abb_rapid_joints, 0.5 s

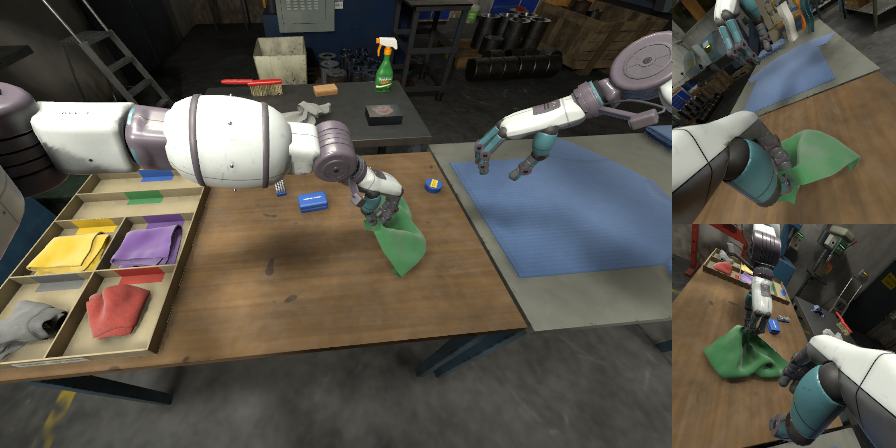R joints 95 80 -67 103 112 -65 -43, 640 -439 1033, 0 0 -100, 50 86 0, 44, tips 21 26 153, 30 90 154, 6 90 154. L joints 114 25 -103 108 72 -42 21, 619 -155 914, -1 0 -100, -36 93 1, 2, tips 22 -48 152, 31 -69 154, 6 -71 154. Torso joints 457. Base. Head -6 50. Camera 205 -8 1409, 63 -6 -77, -10 -100 0
T_ROB_R: MoveAbsJ [94.6,80.4,-66.8,102.7,111.7,-64.8,-43.2], vmax, fine, tool0;
T_ROB_R: g_MoveTo 43.8;
T_ROB_R: Set_thumb [21.3,25.8,153.0];
T_ROB_R: Set_index [30.0,90.0,154.3];
T_ROB_R: Set_middle [5.9,90.1,154.4];
T_ROB_L: MoveAbsJ [113.9,25.1,-103.3,107.8,71.8,-42.0,21.2], vmax, fine, tool0;
T_ROB_L: g_MoveTo 1.7;
T_ROB_L: Set_thumb [21.9,-47.9,151.9];
T_ROB_L: Set_index [31.0,-69.3,154.0];
T_ROB_L: Set_middle [6.4,-70.8,154.1];
Set_torso [456.6];
Set_base [0.0,0.0,0.0];
Set_head [-5.7,50.5];

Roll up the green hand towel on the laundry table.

T_ROB_R: MoveAbsJ [94.7,80.4,-66.7,102.7,111.7,-64.9,-43.1], vmax, fine, tool0;
T_ROB_R: g_MoveTo 44.3;
T_ROB_R: Set_thumb [21.5,25.7,153.0];
T_ROB_R: Set_index [30.0,90.1,154.3];
T_ROB_R: Set_middle [5.9,90.0,154.5];
T_ROB_L: MoveAbsJ [117.2,29.1,-100.6,118.3,59.7,-52.6,47.4], vmax, fine, tool0;
T_ROB_L: g_MoveTo 0.0;
T_ROB_L: Set_thumb [24.3,-71.3,142.6];
T_ROB_L: Set_index [29.4,-52.2,146.9];
T_ROB_L: Set_middle [6.7,-62.6,150.6];
